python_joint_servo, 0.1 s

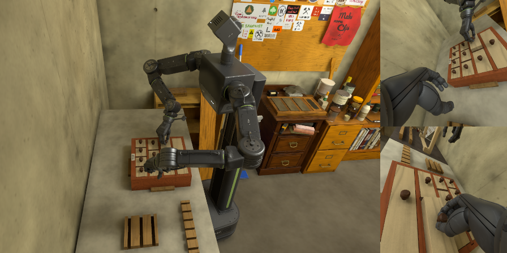R joints 70 33 -113 128 19 -60 84, 350 4 114, -6 9 -99, 82 58 0, 7, tips 14 30 104, 19 51 105, 5 47 103, -8 36 47, -18 35 43. L joints 69 71 -76 94 113 -61 -57, 493 312 231, 0 0 -100, -34 94 0, 30, tips 12 -18 104, 20 -60 105, 5 -61 105, -9 -34 56, -18 -33 50. Torso joints 869. Base. Camera 698 1030 1068, -34 -72 -61, -93 36 9
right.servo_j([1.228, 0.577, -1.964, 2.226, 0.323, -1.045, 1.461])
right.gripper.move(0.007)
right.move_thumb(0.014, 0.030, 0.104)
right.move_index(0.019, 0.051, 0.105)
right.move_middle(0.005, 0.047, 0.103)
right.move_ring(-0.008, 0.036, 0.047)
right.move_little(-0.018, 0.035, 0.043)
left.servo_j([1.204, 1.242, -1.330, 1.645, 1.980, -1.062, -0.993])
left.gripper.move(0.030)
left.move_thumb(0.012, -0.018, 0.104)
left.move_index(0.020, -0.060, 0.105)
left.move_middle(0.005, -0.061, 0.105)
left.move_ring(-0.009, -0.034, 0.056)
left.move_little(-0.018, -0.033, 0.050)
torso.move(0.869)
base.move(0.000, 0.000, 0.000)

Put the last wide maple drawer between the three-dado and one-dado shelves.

right.servo_j([1.190, 0.566, -1.980, 2.182, 0.274, -1.019, 1.471])
right.gripper.move(0.000)
right.move_thumb(0.014, 0.034, 0.103)
right.move_index(0.019, 0.048, 0.104)
right.move_middle(0.005, 0.046, 0.102)
right.move_ring(-0.008, 0.035, 0.048)
left.servo_j([1.205, 1.242, -1.330, 1.645, 1.980, -1.063, -0.992])
